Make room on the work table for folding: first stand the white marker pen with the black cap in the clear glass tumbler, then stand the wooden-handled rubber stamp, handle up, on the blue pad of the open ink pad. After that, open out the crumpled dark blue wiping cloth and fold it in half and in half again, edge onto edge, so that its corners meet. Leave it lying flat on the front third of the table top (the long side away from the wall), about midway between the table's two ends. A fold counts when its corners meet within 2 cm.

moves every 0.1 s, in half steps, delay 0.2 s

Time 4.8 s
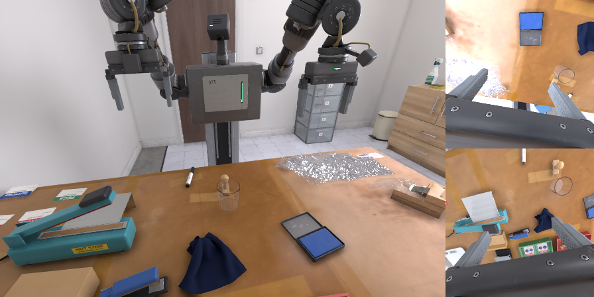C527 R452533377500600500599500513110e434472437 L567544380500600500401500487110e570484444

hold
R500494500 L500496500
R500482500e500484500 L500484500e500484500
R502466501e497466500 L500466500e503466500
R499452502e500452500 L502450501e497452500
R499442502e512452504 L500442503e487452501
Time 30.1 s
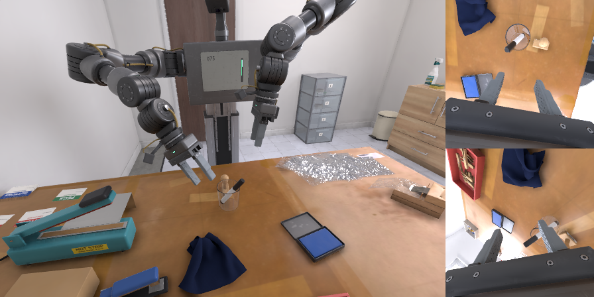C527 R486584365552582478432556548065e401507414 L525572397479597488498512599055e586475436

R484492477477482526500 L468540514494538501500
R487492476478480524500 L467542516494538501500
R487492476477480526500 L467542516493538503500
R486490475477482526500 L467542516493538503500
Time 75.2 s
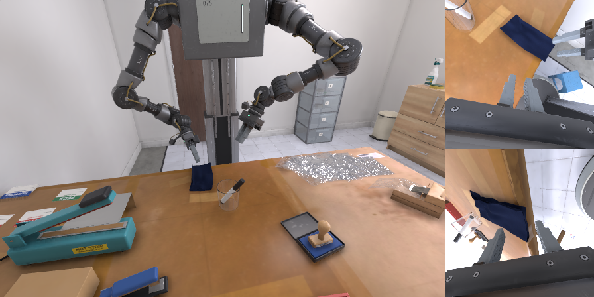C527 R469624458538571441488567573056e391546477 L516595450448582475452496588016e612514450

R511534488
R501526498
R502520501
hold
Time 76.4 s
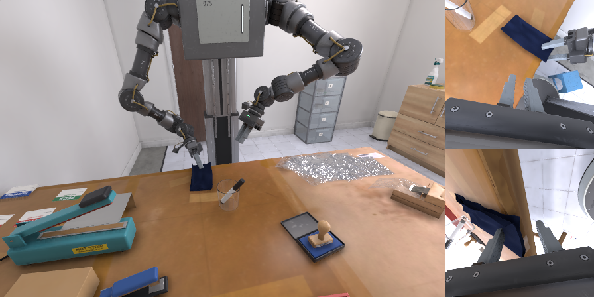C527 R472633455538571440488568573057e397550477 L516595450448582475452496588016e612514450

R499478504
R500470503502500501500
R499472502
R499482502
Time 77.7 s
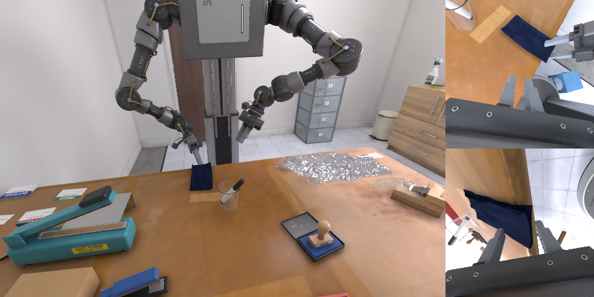C527 R472627454537572441488567573056e394548474 L516595450448582475452496588016e612514450

R502478497500500500460
R500486503500500500460
R500498507500500500460
R499508509500500500460
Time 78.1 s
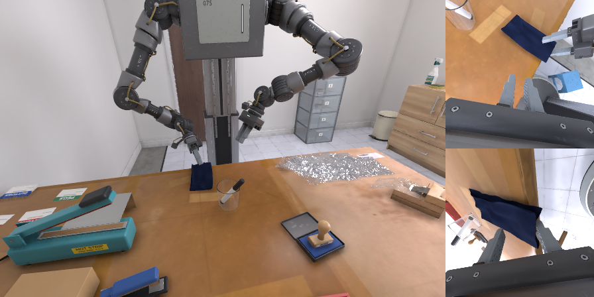C527 R472624452537572441488567574051e393547473 L516595450448582475452496588016e612514450

R499510509500500500471
R499508509
R499506509
hold
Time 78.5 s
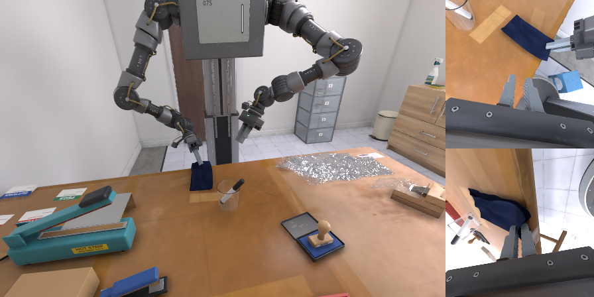C527 R472625453537572441488567574003e394547475 L516595450448582475452496588016e612514450

R500502503
hold
hold
hold
R500492497506500502500
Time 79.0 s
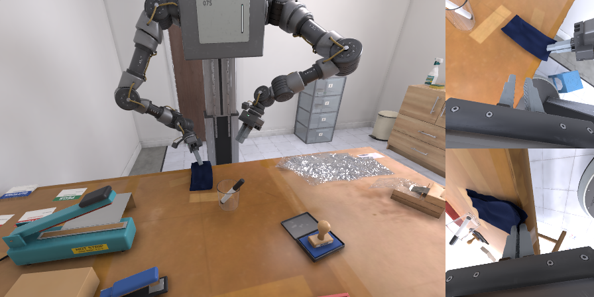C527 R472626454537572441488567574003e394548475 L516595450448582475452496588016e612514450

R500482493513502502500
R500472486522502503500
R502464480529504503500e473456437
R504462473534502504500e472444422
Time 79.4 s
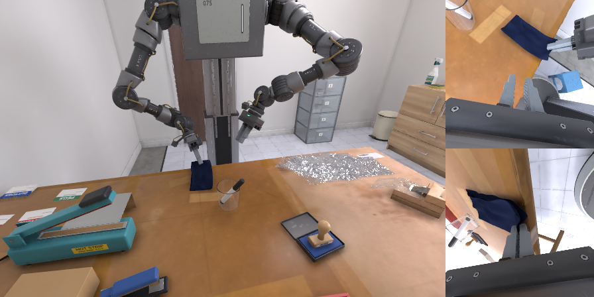C527 R472623453536577447487560579003e391545471 L516595450448582475452496588016e612514450

R506464470534502504500e475436417
R505468469534502504500e486434412
R503472471532504503500e503436409
R499478470534504504500e514446420
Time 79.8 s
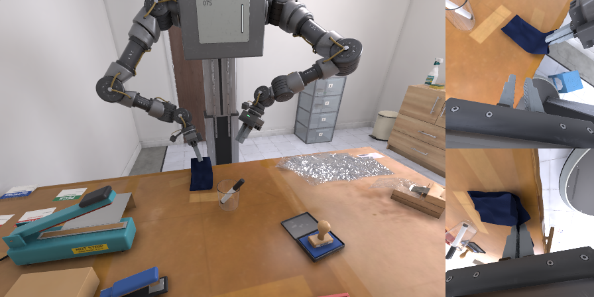C527 R473617448533586462488544589003e387537460 L516595450448582475452496588016e612514450

R498486467535502505500e526458431
R497490466537502506500e535466436
R498492467537504506500
R499492473531504505500
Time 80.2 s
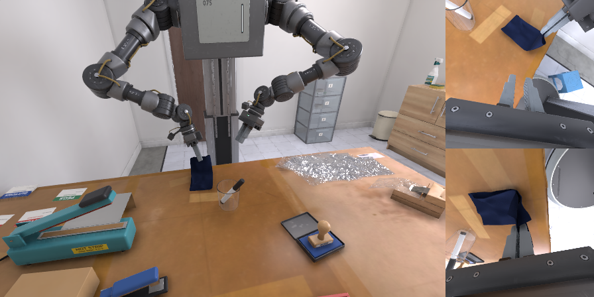C527 R473612441530594485489520597003e391524441 L516595450448582475452496588016e612514450

R500494478524502504500
R500496490515502503500
hold
R500500500
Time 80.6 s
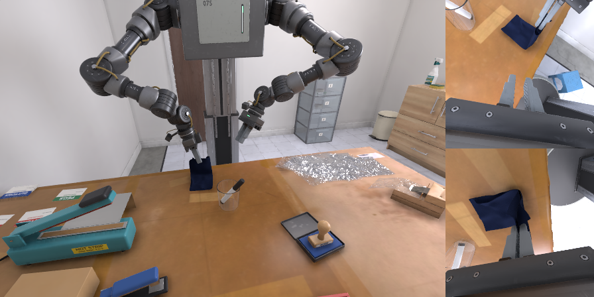C527 R473611436527596500491502600003e396520434 L516595450448582475452496588016e612514450

hold
hold
hold
R501506491507500500500
R502512480516500501500
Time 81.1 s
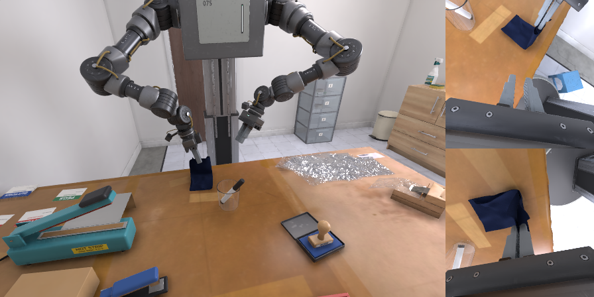C527 R473611436527596501491502600003e396520434 L516595450448582475452496588016e612514450

R502520465528502502500
R504526456535504502500
R503528453537504504500
R505530455534504504500
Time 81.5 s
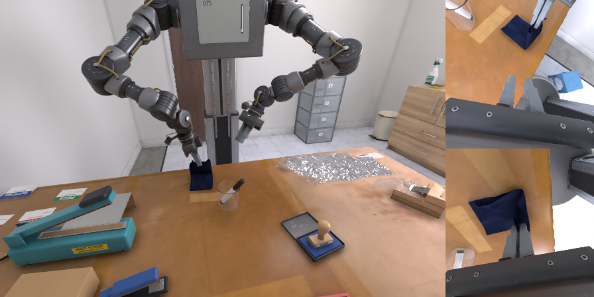C527 R473614432527595513492488599003e402520430 L516595450448582475452496587016e612514450

R504532459529502503500
R502534462526502501500
R501532467522502500500
R502526470516502501527
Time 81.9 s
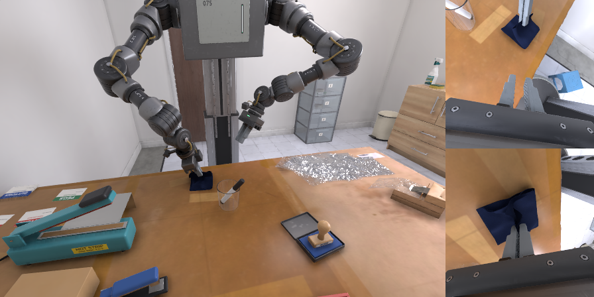C527 R474620423525590535494466594003e418521425 L516595450448582475452496587016e612514450

R501514471508502503500
R499504470500502503500
R500498468496500502500
R501496467493500500500
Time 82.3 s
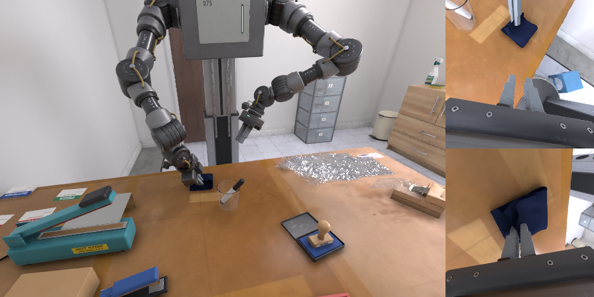C527 R475625417525587543495457590012e430522424 L516595450448582475452496588016e612514450

R502488470491498499500
R498480474486498500500
R500460483477498498500
R500444490468498497500
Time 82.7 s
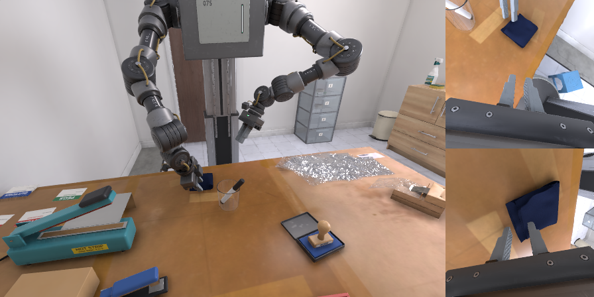C527 R475624411525588540495460592030e433521422 L516595450448582475452496588016e612514450

R500442493468498497500e402480512
R500454497475498497500e436490511
R503476500487498498500
R503490500
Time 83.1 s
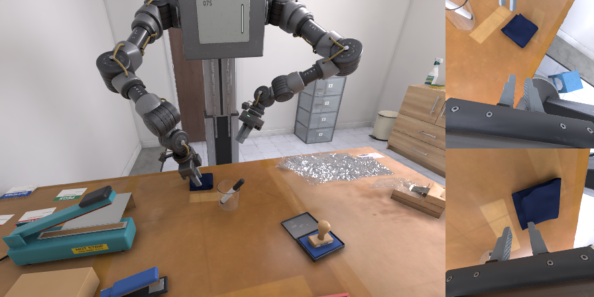C527 R475614408526594522493479597030e415516423 L516595450448582475452496588016e612514450

hold
hold
hold
hold
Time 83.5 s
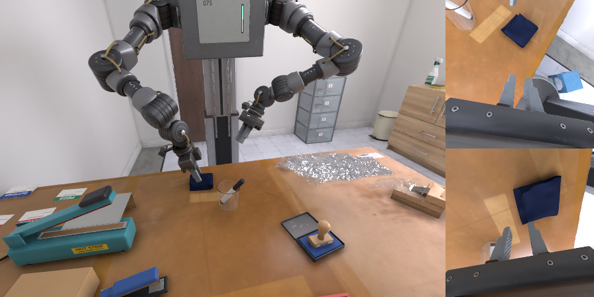C527 R475611408526595517492484598030e411515424 L516595450448582475452496588016e612514450

R499502504499490502526
R500504507496480502500
R500506510493470503500
R499506512492466501500
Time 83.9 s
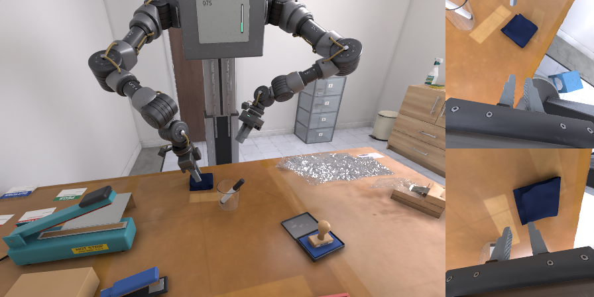C527 R475611408526595517491485598030e411515424 L516595450448582475452496588016e612514450

R499506512492462501500
R498504510492462501500
R499504512492462501500
R498506513492462501500
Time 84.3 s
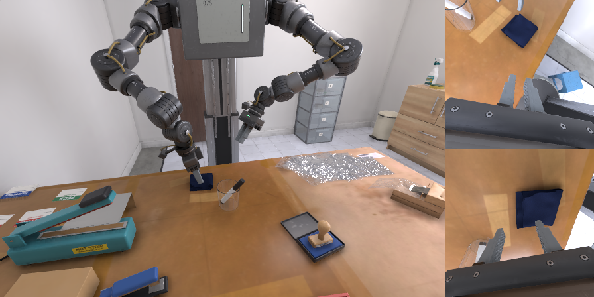C527 R475613411520596518465490593056e415514422 L516595450448582475452496588016e612514450

R498506513492462501500
R498506513492462501500
R499504512492462501500
R498506510493462503500
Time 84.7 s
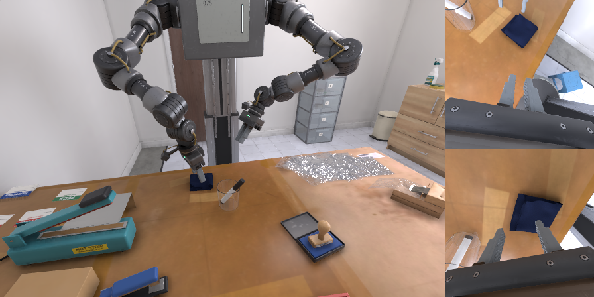C527 R474614413514598516442495581056e417513421 L516595450448582475452496588016e612514450

R499504509493462503500
R499506512492462501500
R499506512492462501500e513490492
R498506513492462501500
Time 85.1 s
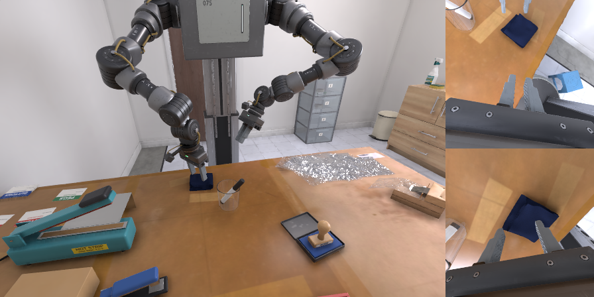C527 R474615415509599514422498563056e419512420 L516595450448582475452496588016e612514450

R499504509491462503500
R500504510492462501500
R500506510492462501500
R498506510492462501500
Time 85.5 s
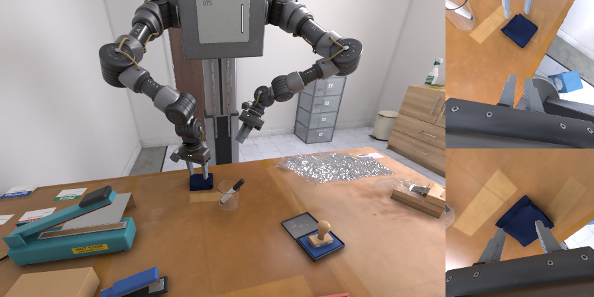C527 R474616417504599510408500540056e422511418 L516595450448582475452496588016e612514450

R498506510492462501500
R500504510492464501500
R500506510492464501500
R501510508492466501500
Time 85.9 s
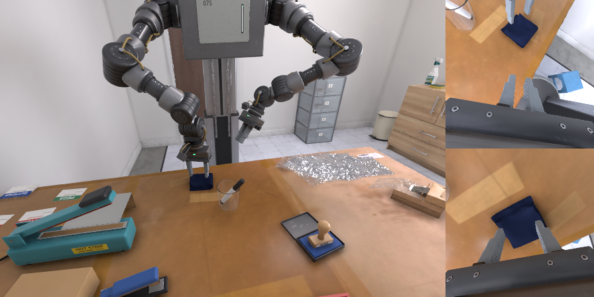C527 R474617419501600505401501514056e424511418 L516595450448582475452496588016e612514450

R499522504494478501500
R501534498497490500500
R499540494
R500536490500498500500
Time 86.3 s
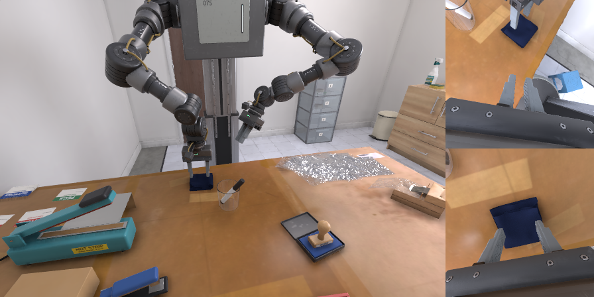C527 R474619421500600500400500495056e425511418 L516595450448582475452496588016e612514450

R500522483
R503510475500500500500
R502504472
R502502472
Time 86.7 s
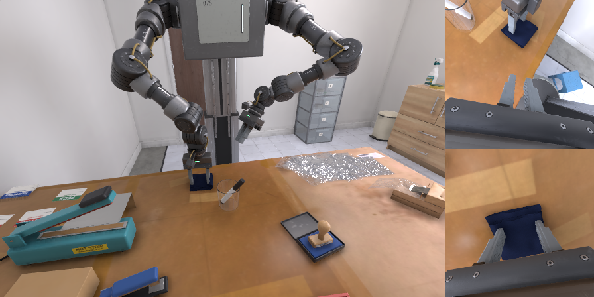C527 R474626418500600500400500493056e428515420 L516595450448582475452496588016e612514450

R501506481
R500510490
R500508497
hold
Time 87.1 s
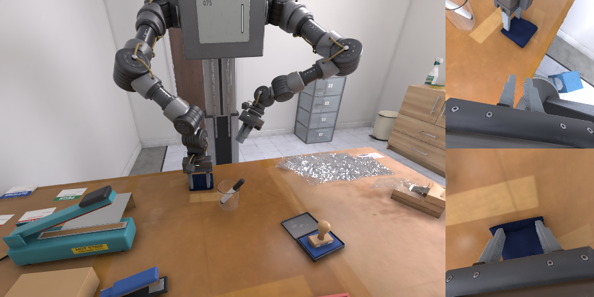C527 R474627413500600500400500493056e430515419 L516595450448582475452496588016e612514450

hold
hold
hold
hold
hold
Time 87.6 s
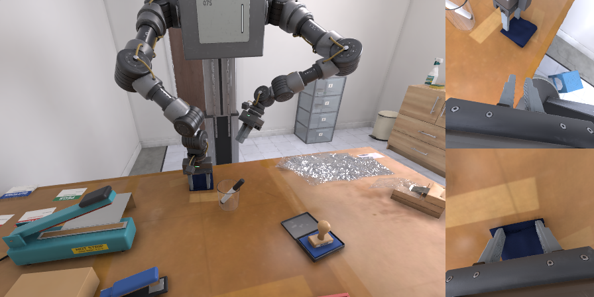C527 R474628413499600500400499493056e430516420 L516595450448582475452496588016e612514450

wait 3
R500500500
R500494500
R499472502e491478489
R499452509e483466483
R499452533
